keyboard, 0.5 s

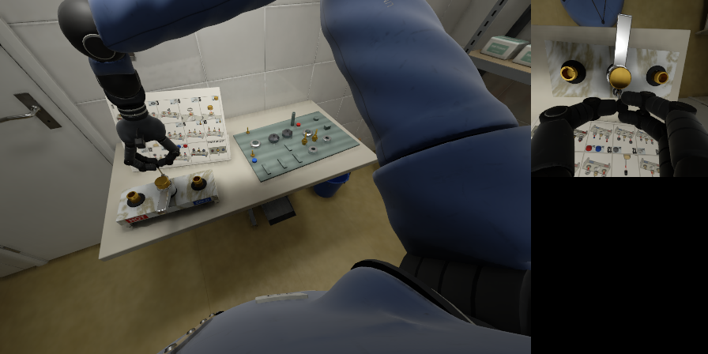R -350 430 409, -10 99 -6, -94 -12 -32, 2, tips 0 -14 157, 15 11 160, -15 9 159. Base. Camera 591, 0 77 64, 100 0 0

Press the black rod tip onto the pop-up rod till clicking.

> f13 x2
